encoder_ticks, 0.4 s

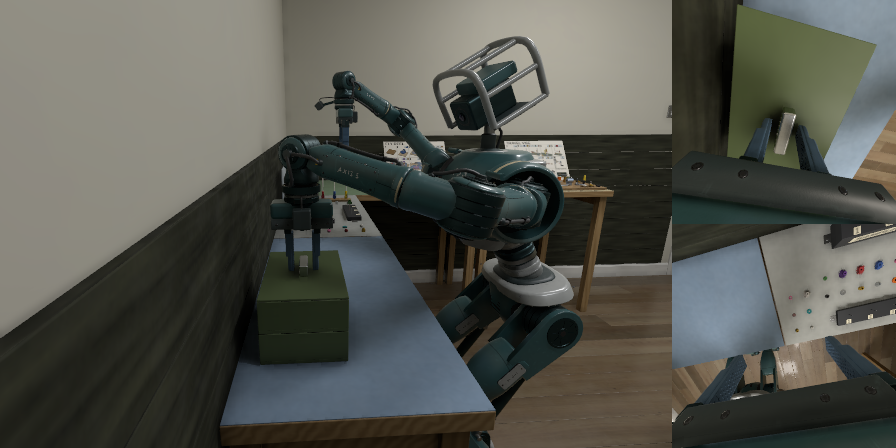R joints 151 55 -117 90 -56 115 -146, 382 -335 319, 0 0 -100, 0 -100 0, 110. L joints 102 49 -86 81 96 -104 -58, 518 314 138, 0 0 -100, -100 0 0, 35. Torso joints 252. Base. Camera 506 1009 400, -7 -96 -26, -100 7 0
3766,2674,719,3072,1406,3355,391,110,3204,2610,1072,2965,3135,863,1390,35,252,0,0,2048

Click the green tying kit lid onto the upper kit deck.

3767,2673,719,3071,1407,3356,391,110,3313,2603,1025,2950,3198,813,1392,79,251,0,0,2048
